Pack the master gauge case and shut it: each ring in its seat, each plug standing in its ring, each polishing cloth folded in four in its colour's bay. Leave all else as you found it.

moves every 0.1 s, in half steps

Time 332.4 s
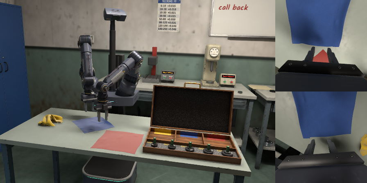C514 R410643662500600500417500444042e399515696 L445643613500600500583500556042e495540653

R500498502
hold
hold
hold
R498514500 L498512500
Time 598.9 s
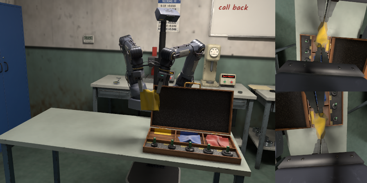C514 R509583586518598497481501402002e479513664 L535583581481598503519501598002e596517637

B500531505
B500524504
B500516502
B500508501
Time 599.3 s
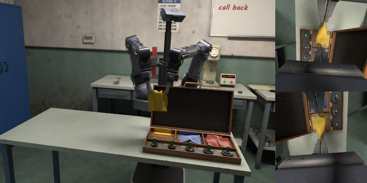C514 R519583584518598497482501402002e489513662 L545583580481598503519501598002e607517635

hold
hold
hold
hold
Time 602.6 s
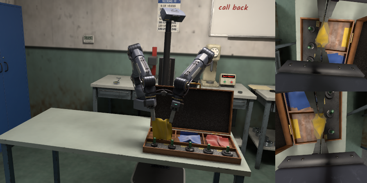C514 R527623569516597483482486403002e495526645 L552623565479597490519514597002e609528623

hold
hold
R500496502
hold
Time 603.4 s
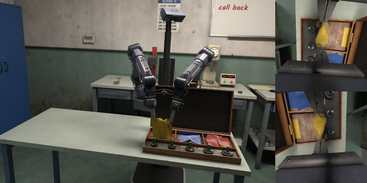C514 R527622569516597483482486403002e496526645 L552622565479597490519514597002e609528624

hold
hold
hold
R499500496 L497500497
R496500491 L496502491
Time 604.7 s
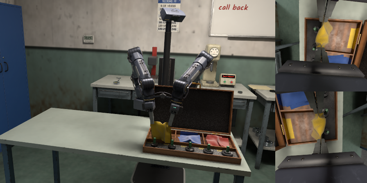C514 R524625562517597483482486403002e496532640 L550625558479597490519514597002e606534619

R503510512 L503508512
R503506520 L503506520
R504502526 L504502526
R504502528 L504504528
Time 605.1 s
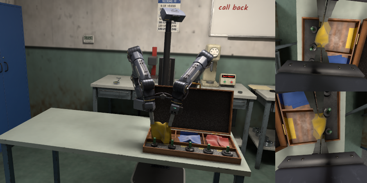C514 R525627566516597483482486403002e495530641 L550627562479597490519514597002e607533620

R507502529 L507504529
R507502529 L507504529
R505502530 L506504527
R505506530502500500500 L504506528502500500500
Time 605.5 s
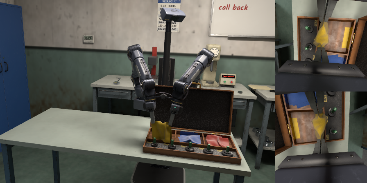C514 R526628571517597483482486403002e495527643 L551628567479597490519514597002e609530622

R503508528504500499500 L504506528504500499500
R504510528506500499500 L504508528506500499500
R504512528506500499500 L504510528506500499500
R504514528506500499500 L504512528506500499500
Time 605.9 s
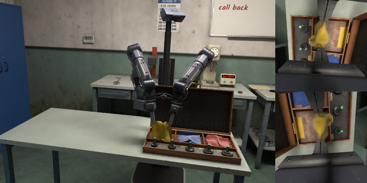C514 R527630577517598487482490402002e495527644 L552630573479598494519510598002e609529623

R504514528506500499500 L504512528506500499500
R504512528506500499500 L504512528506500499500
R504512528506500501500 L506512525506500499500
R504514526506500501500 L506514525506500499500
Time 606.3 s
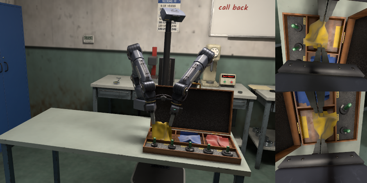C514 R528633582518598491482494402002e494526645 L553633578480598498519506598002e610529623

R506518523508500498500 L504516526508500498500
R506518523508500498500 L504518524508500498500
R505520521508500498500 L503520522508500498500
R505520519508500498500 L503520522508500498500
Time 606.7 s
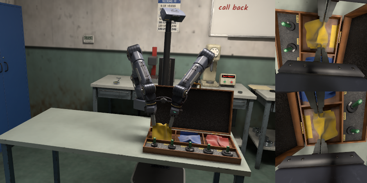C514 R529637586519598497482500402002e494528643 L554637582482598504519500598002e610530622

R502520518510500498500 L505522521510500498500
R502518516510500498500 L505520519510500500500
R501516514508500498500 L504518516508500500500
R501512512 L503512512
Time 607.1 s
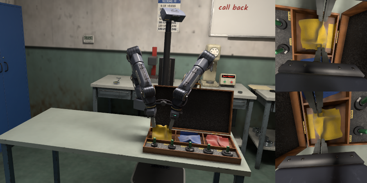C514 R529641589520598503482506402002e494531641 L555642585482598510519494598002e610533620

R500506508502502500500 L502506508502500500500
hold
R500498502
Re508500498
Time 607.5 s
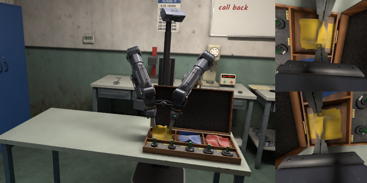C514 R530642589520598503481507402002e494531641 L555642586482598510519493598002e610533620

hold
hold
R501504504502500500500 L499502504502500500500
R500508508506500499500 L499506506506500499500
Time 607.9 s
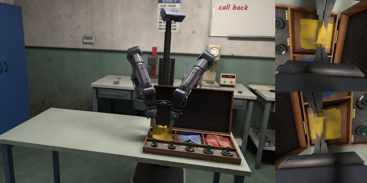C514 R530642590520598504481508402002e495531640 L555642586482598511519492598002e610534619

R501514512508500498500 L500512508508500498500
R503516512510500498500 L501516512510500498500
R503518514512500497500 L501518514512500497500
R501518514512500497500 L501518514512500497500
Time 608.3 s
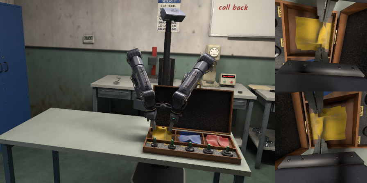C514 R530646592522597512482516403002e494534638 L555646588484597519519484597002e609537617

R501518514510500498500 L501518514510500498500
R501516512510500498500 L501516514510500498500
R503516512508500500500 L503516514508500498500
R502514510506500501500 L502514510506500499500
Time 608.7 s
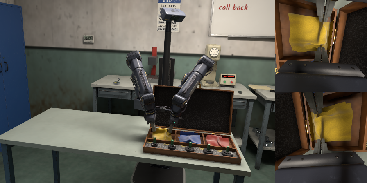C514 R531650594523596518482522404002e494538635 L556650590485596525518478596002e608541615

R502510508504500499500 L502512508504500499500
R501506506504500499500 L501508506504500499500
R501502504
hold
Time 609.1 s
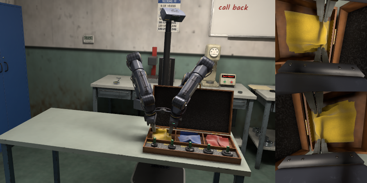C514 R531651595523595520482524405002e494540634 L556651591486595527518476595002e608542614

hold
R499500502500500500514 L499498502500500500514
R499500502500500500506 L499498502500500500507
hold
hold
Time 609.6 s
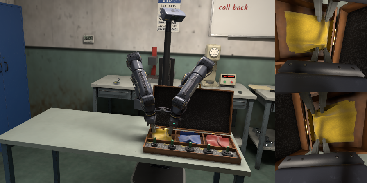C514 R531651595523595520482524405011e494540634 L556651591486595527518476595016e607542614

hold
R500498502 L500500502500500500497
hold
L500498502500500500506
L500498502
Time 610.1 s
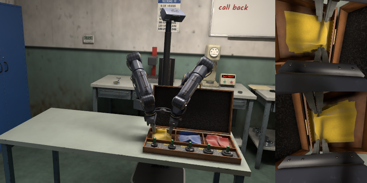C514 R531651595523595520482524405007e494540634 L556651591486595527518475595002e608543614

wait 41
R500498502500500500506 L500498502500500500507
hold
hold
hold
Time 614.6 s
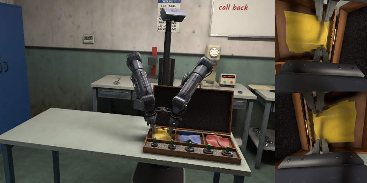C514 R531651595523595520482525405008e494540634 L556651591486595527518475595007e608543614

hold
hold
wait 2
R499498504 L499498504
R500496508504500499500 L500496508504500499500
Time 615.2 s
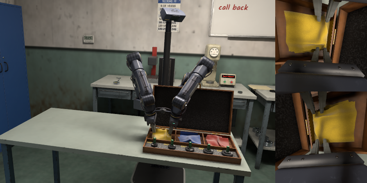C514 R531651595523595520482525405013e494540634 L556651592486595528518475595014e608542614

R503492512506500499500 L500492510506500499500
R503488514508500498500 L503488512508500498500
R503482514508500498500 L503482512508500498500
R500478510506500499500 L502480510506500499500
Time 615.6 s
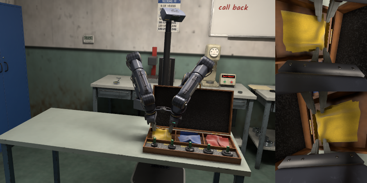C514 R531649597524594526482530406013e494540635 L556648593487594533518470594014e608542614

R500476508504500499504 L500476508504500499504
R499474504 L499472506
R500470500500500500505 L500468500500500500505
R499464496498500500500 L501464496498500500500
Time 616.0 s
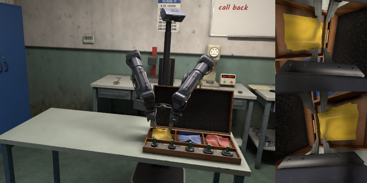C514 R531643597524593526482531407015e493537636 L556643594487593533518469593019e608540615

R494460491494500501511 L501460487494500501506
R488456482491498504500 L502456481490500500500
R482456476487498507506 L503454470485500499506
R476454469483498508500 L508454463483502498500
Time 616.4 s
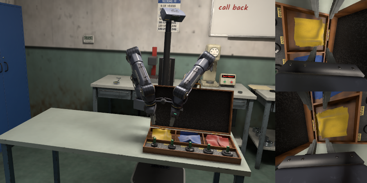C514 R528634593521596520482523404030e493532640 L557634588487596526518477596031e610534619

R473454463483500508506 L510452456481502496506
R473454463483500508500 L510452456481502496500
R478460468486500510504 L510458463483500498504
R482466476487500507500 L509466469485500499500
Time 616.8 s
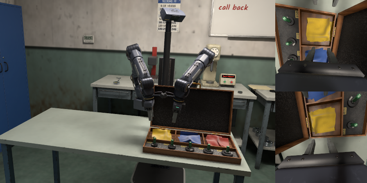C514 R523626586515598509481512402040e493527644 L559625580489598514518488598041e610529623

R488478484491498504500 L506478480489500498500
hold
R500496500
L500498502
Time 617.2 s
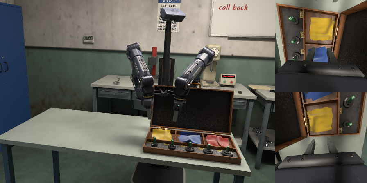C514 R522624584514599506482509402040e493526645 L560623578490599510518492598041e610528624

hold
R495496503500500502504 L497504507502500500493
R487492505 L495518514506500499500
R477486506499500502500 L489532523509500496481
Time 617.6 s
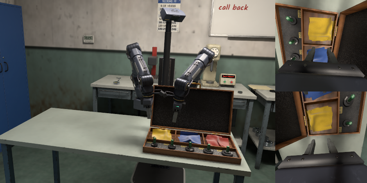C514 R521623584513599506482509402040e493525646 L559626579491599513518489598040e610529623

R467482508497500505500 L483544531511500493500
R461478507497500505507 L478552538513502493476
R458476506497500505500 L479556540515502492500
R458478506497500507500 L484552535515500492497
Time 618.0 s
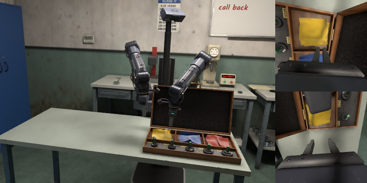C514 R514619585510599504482506402047e490522650 L555635586495598522519480596010e604534619

R460476505497500507500 L490546527509500496500
R460476505497500507505 L496538519505500497500
R461476507 L499528513
R459476508497500505503 L498524511
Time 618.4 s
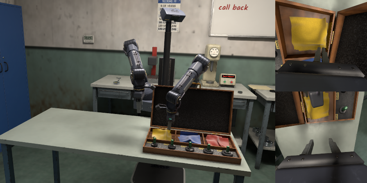C514 R504614586506600503482504402055e488520653 L554644590498596527518474595003e601539616

R459478510497500507500 L500522508
R464478513497500507503 L502522510
R465478517497500505500 L502522510
R468478520497500505504 L502522510
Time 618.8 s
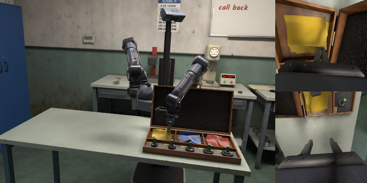C514 R496609588502600500482501402062e485517658 L554649591498596527518474595003e600541614

R471480523499500504500 L502524508
R477482524500500502505 L504522507
R479484525 L501516506
R482484529500500500505 L501510506
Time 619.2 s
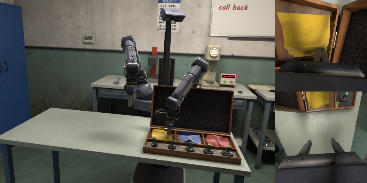C514 R491606593500600500482500402072e483514663 L554653592498596527518474595003e599543613

R483484531
R488488526
R493494516
hold
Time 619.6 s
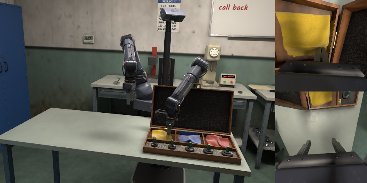C514 R489604597500600500482500402072e481512668 L554654593498596527518474595003e599543613

hold
hold
R495492515500500500505 L500492500
R489488531500500500510 L498484499
R485484542 L497476497
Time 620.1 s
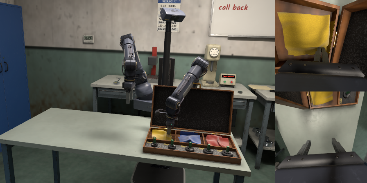C514 R488603600500600500481500402077e481510671 L554652592498596527518474595003e599543613

R487484542500500500510 L497470497
R488486538 L501466494
R488488538500500502505 L502460491500500500507
R488488538 L505450488496500501500
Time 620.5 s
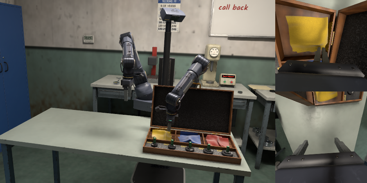C514 R485601607500600500481500402092e479508679 L554646591498596527518474595003e600540615

R488486538500500500505 L507440486492502500516
R489486540 L510430483489502498500
R489488540500500500505 L514422482487500497524
R491488539 L518420479487500497500
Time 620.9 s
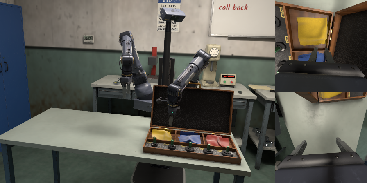C514 R483598615500600500481500402102e478506687 L556632587499598519518481597027e603531621

R491486539500500500505 L520422479487500499508
R490486537 L517424477487502499500
R490486535 L515424478487502497505
R491490531 L510438483489500498500
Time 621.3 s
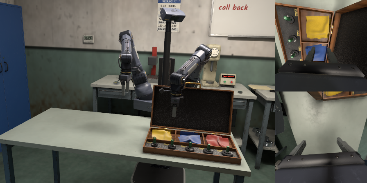C514 R481596623500600500482500402107e477504695 L559616582501599510519490598040e606523628

R491492523 L508454490493500497500
R495494514 L505474497496500499500
hold
hold
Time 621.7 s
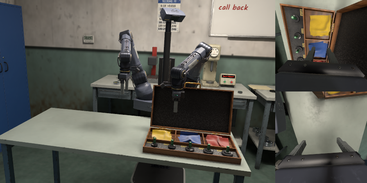C514 R479595625500600500481500402107e477504698 L560610580501600507519493598040e607521631

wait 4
L502500501
hold
hold
hold
L503510503502500500496
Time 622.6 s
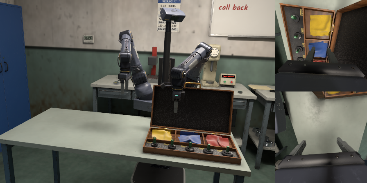C514 R479595625500600500481500402107e477504698 L560610580501600507519493598040e607521631

L507526504504500499488
L514546505504500499500
L518558506506500499480
L518564508506500499500
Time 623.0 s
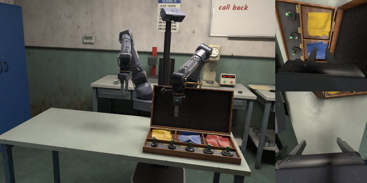C514 R479595625500600500481500402107e477504698 L563619581502599510518490598022e607524627

L518564508506500499491
L519564510506500501500
L519566510506500501494
L516562508506500499500
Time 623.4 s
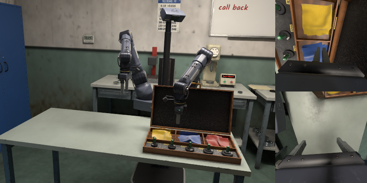C514 R479595625500600500481500402107e477504698 L566632583502599515518485597005e607530622

L517564510506500499495
L514560509506500499500
L514552507
L509540504
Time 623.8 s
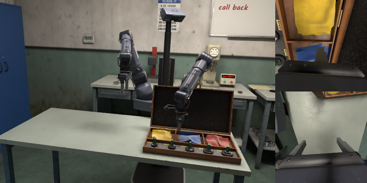C514 R479595625500600500481500402107e477504698 L569645584503598519518481596000e607536617

L505532503
L500526502
L501526504
L501524504500500500500
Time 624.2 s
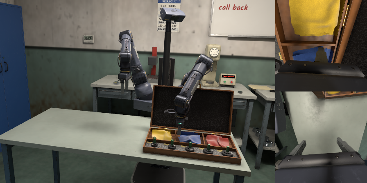C514 R479595625500600500481500402107e477504698 L570651584503598519518481596000e606540615

L503522503
L500516502
L500510502
L499506502
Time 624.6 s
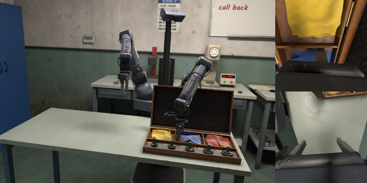C514 R479595625500600500481500402107e477504698 L570655584504598519518481596000e605542614

L500504502
L501502504
L502502508502500500500
L502502510
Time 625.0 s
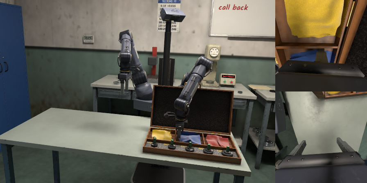C514 R479595625500600500481500402107e477504698 L570655585504598519518481596000e605542614

L505502513504500499500
L506502515504500501500
L504502516506500501500
L502502516
